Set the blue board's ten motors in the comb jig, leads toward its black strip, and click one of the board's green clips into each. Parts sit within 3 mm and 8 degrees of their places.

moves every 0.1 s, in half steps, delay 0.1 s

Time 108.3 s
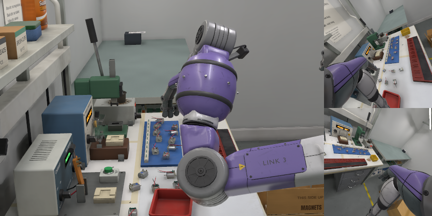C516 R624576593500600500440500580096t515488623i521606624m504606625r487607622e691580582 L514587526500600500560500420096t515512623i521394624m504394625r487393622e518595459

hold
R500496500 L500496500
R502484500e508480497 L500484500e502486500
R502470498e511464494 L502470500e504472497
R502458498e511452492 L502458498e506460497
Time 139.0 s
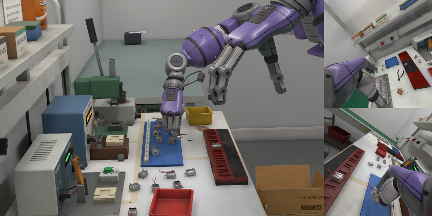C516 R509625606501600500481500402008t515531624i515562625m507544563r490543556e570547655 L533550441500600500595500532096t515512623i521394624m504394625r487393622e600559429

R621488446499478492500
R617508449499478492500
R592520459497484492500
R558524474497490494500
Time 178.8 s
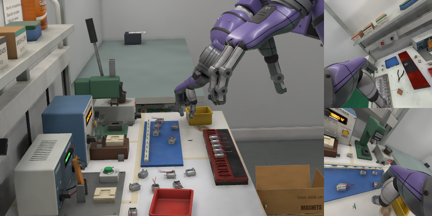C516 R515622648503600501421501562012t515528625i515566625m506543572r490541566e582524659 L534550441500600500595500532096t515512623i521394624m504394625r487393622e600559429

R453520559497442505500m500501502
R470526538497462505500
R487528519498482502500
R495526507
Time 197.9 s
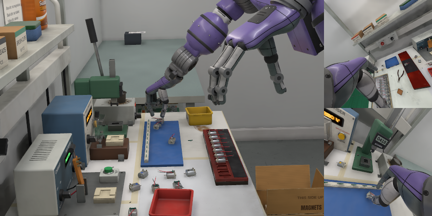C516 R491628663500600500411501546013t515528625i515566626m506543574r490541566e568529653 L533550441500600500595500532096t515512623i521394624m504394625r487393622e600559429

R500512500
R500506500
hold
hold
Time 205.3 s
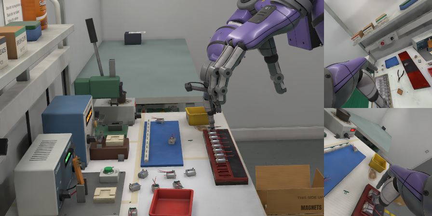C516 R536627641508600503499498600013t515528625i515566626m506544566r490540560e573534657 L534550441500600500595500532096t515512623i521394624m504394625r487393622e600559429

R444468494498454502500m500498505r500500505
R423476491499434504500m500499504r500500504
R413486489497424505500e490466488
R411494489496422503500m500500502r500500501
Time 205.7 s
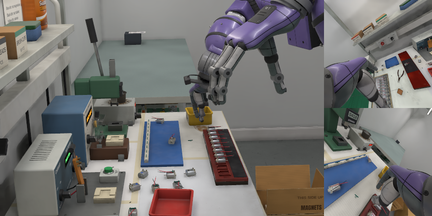C516 R525622640505600504465498594012t515528625i515566626m507542571r490540565e573529656 L534550441500600500595500532096t515512623i521394624m504394625r487393622e600559429

R411500491496420503500m500501502
R411500491496420503500
R411500491494420503500
R411502489494422503500m500501501e489498494
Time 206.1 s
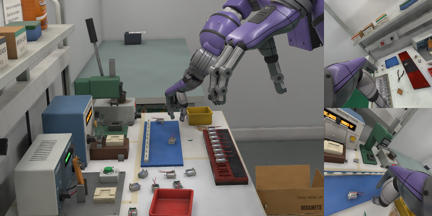C516 R504622637502600503416500555013t515528625i515566626m507543573r490540566e571525655 L534550441500600500595500532096t515512623i521394624m504394625r487393622e600559429

R413512491494422503500e478512492
R415522492496424501500e463520484
R432532496496442501500e458532483
R453538496496460503500
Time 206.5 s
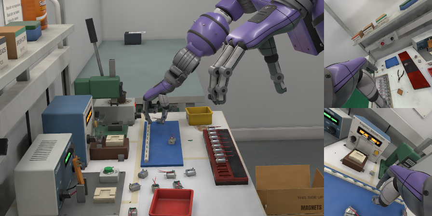C516 R488626635501600501400501508013t515528625i515566626m507544574r490540566e564527651 L533550441500600500595500532096t515512623i521394624m504394625r487393622e600559429

R475536498496480503500
R490528500
R498518502
R500508502500500502500
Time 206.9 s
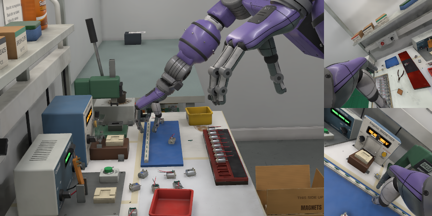C516 R484631635501600500400501499013t515528625i515566626m507544574r490540566e560530649 L533550441500600500595500532096t515512623i521394624m504394625r487393622e600559429

R502502502
hold
hold
R500512500
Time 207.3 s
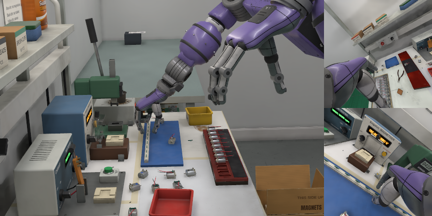C516 R485632635500600500400500499013t515528625i515566626m507544574r490540566e561532650 L534550441500600500595500532096t515512623i521394624m504394625r487393622e600559429

R500522500
R500524502
R500516500
R502508500
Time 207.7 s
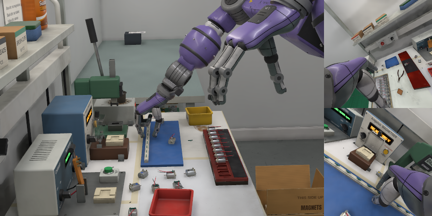C516 R484636635500600500400500499013t515528625i515566626m507544574r490540566e560535649 L533550441500600500595500532096t515512623i521394624m504394625r487393622e600559429

R506502499
R508502501
R508500501
R510500500
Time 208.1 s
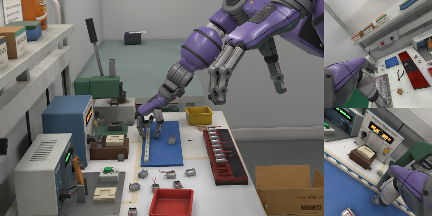C516 R486636635500600500400500499013t515528625i515567626m507544574r490540566e561536650 L534550441500600500595500532096t515512623i521394624m504394625r487393622e600559429

R514500500
R516502501i500498499
R518502501i500495499
R520502500i501492498
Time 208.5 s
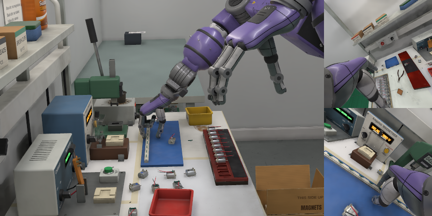C516 R488636635499600500400499499016t515527625i514572626m507544574r490540566e565537653 L533550441500600500595500532096t515512623i521394624m504394625r487393622e600559429

R518502501i501491498
R514502500i501490498
R510502498i501491499
Ri501492499
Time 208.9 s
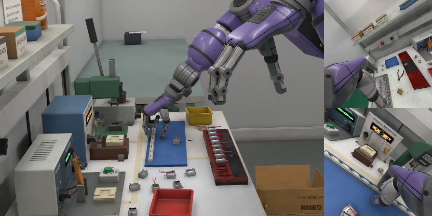C516 R491636635500600500400500499014t515527625i515568625m507544574r490540566e568539655 L533550441500600500595500532096t515512623i521394624m504394625r487393622e600559429

hold
hold
Ri501493498
Ri501492498
R498500500
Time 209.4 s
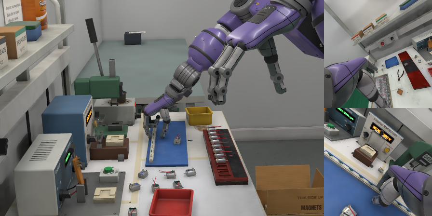C516 R491636635500600500400500499013t515527625i515567625m507544574r490540566e568539655 L533550441500600500595500532096t515512623i521394624m504394625r487393622e600559429

R494496501
R494482501
R496468503500504500500
R499452508500512500500i500501500e513470504 Le500502500
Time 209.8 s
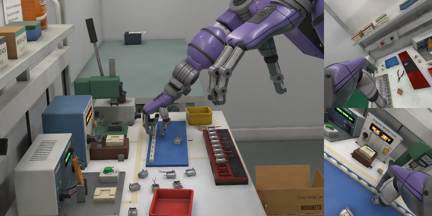C516 R490633635500600500400500500010t515527625i516560624m507544574r490540566e569537655 L533550441500600500595500532096t515512623i521394624m504394625r487393622e600559429

R503446518500524500500i499505502e510454500
R509448539500550500500i499506502
R514460558500574500500
R518478570500590500500i500502500
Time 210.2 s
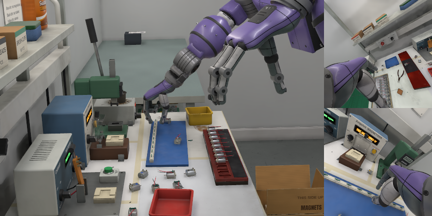C516 R492623643500600500405500532012t515527625i515565626m507544574r490540566e572530656 L534550441500600500595500532096t515512623i521394624m504394625r487393622e600559429

R517490572500592500500e505522505
R515498573502594500500
R515500575502594500500
R522500577500596498500e523646504
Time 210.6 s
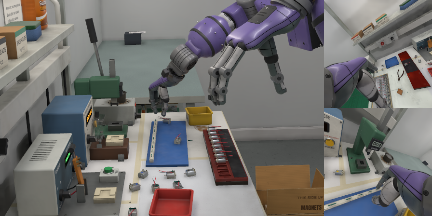C516 R494622657499600500445499584013t515527625i515566626m507544574r490540566e574542658 L533550441500600500595500532096t515512623i521394624m504394625r487393622e600559429

R524502577500594498500e505636485
R521510573500596498500
R521518572502594500500
R516524556502576500500
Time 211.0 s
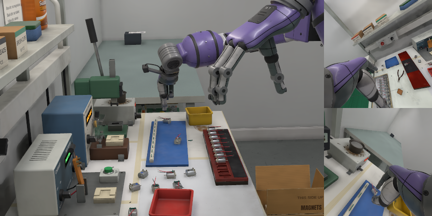C516 R498623673499600499508501600013t515527625i515566626m507544574r490540566e572565653 L533550441500600500595500532096t515512623i521394624m504394625r487393622e600559429

R513528538502550498500
R508530521502528498500
R503526508
R502520502
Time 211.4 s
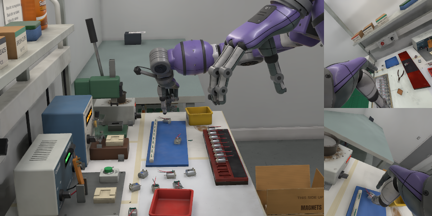C516 R500628678500600500532500595013t515527625i515566626m507544574r490540566e567570648 L534550441500600500595500532096t515512623i521394624m504394625r487393622e600559429

R502512502
hold
R500502500
hold
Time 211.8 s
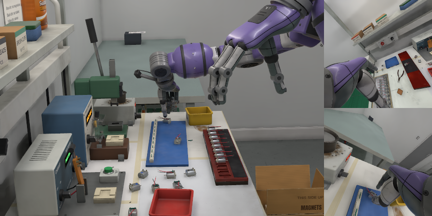C516 R500630678500600500532500595013t515527625i515566626m507544574r490540566e567571647 L533550441500600500595500532096t515512623i521394624m504394625r487393622e600559429

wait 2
R500508500500504500500
R502512500500508500500
R502510500
R500504500
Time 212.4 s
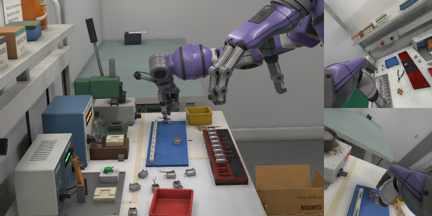C516 R500631678500600500535500594013t515527625i515566626m507544574r490540566e566572646 L533550441500600500595500532096t515512623i521394624m504394625r487393622e600559429

hold
hold
R500512500
R500524500
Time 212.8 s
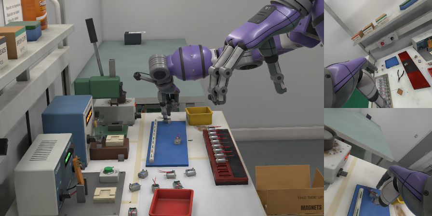C516 R500632678500600500535500594013t515527625i515566626m507544574r490540566e566573645 L534550441500600500595500532096t515512623i521394624m504394625r487393622e600559429

R500526500
R500518500
R500508500
hold
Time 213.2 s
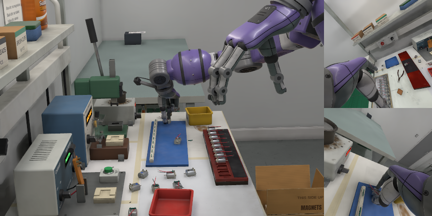C516 R500636678500600500535500594013t515527625i515566626m507544574r490540566e565575644 L533550441500600500595500532096t515512623i521394624m504394625r487393622e600559429

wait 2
Rt500506500i500495500
hold
Rt500506500i501494500
Rt500504499i500496499
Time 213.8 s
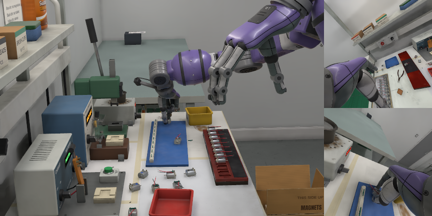C516 R500636678500600500535500594009t515530625i515563626m507544574r490540566e565575644 L534550441500600500595500532096t515512623i521394624m504394625r487393622e600559429

Rt500508497i501492497m500500498r500500498
Rt501512496i502488496m500500497r500500497
Rt501513496m500500497r500500497
Rm500500497r500500497
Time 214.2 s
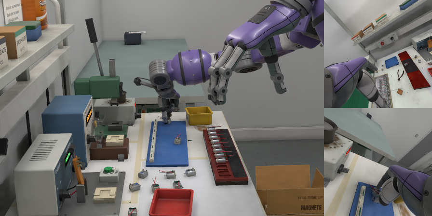C516 R500636678500600500535500594007t515531624i516562625m507544572r490540563e565575644 L533550441500600500595500532096t515512623i521394624m504394625r487393622e600559429

Rt501512497m500500497r500500497
Rm500500497r500500497
hold
R500498500m500500497r500501497
